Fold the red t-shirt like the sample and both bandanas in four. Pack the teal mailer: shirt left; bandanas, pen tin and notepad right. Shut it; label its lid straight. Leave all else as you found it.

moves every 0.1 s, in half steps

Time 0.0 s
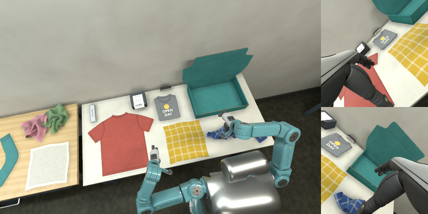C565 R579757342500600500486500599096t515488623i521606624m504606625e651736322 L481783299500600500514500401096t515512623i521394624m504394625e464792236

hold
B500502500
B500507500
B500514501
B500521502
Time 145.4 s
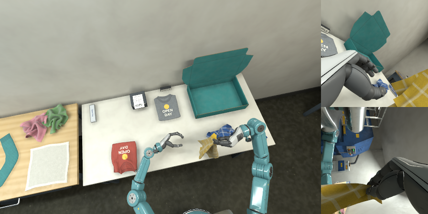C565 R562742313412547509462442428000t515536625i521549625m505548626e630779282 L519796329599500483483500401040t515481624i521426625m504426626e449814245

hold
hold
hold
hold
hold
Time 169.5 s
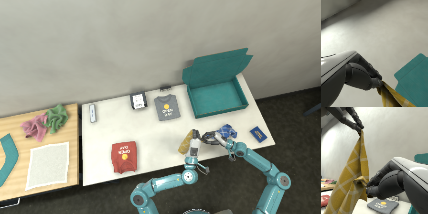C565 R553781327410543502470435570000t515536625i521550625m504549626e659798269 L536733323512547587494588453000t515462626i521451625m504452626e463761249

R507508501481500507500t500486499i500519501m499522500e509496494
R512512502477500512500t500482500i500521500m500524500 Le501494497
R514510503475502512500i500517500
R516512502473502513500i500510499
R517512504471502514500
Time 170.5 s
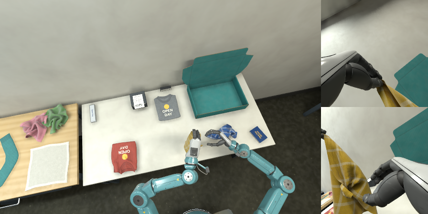C565 R562787328402519489484470594040t515519624i521574625m504574626e665800263 L536733323512547587494588453000t515461626i521451625m504452626e463760249

R523514504474502510500
R525514503476502510500
R525514503480502510500
R527512502484500509500
R527514504485500506500
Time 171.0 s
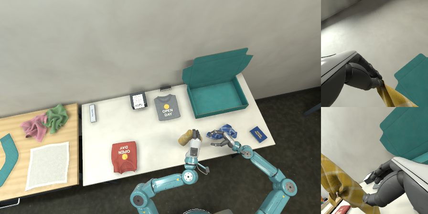C565 R569790329401508488487488598040t515519624i521574625m504574626e668803260 L536733323512547587494588453000t515461626i521451625m504452626e463760249

R527514504483502507500
R527512504485502506500
R527512502488500507500
R523512504490500506500
R517508504491500504500
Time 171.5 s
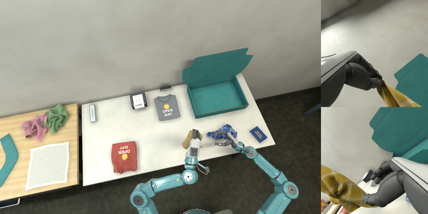C565 R576793330401501488488499599040t515519624i521574625m504574626e670805256 L536733323512547587494588453000t515461626i521451625m504452626e463760249

R509504501e502508495
hold
hold
hold
hold
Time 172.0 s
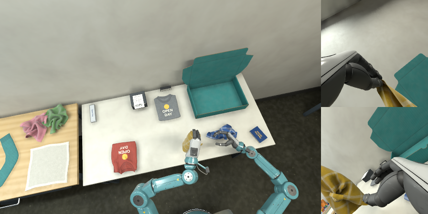C565 R576793330401501488488500599040t515519624i521574625m504574626e671806255 L536733323512547587494588453000t515461626i521451625m504452626e463760249

hold
hold
hold
hold
hold
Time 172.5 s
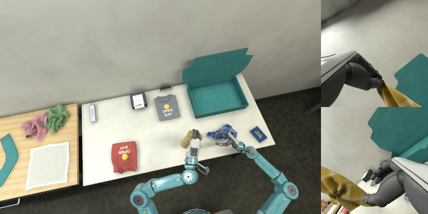C565 R576793330401501488488500599040t515519624i521574625m504574626e671806255 L536733323512547587494588453000t515461626i521451625m504452626e463760249

hold
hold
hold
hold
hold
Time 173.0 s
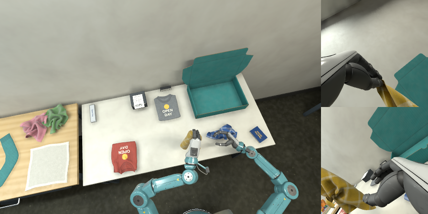C565 R576793330401501488488500599040t515519624i521574625m504574626e671806255 L536733323512547587494588453000t515461626i521451625m504452626e463760249

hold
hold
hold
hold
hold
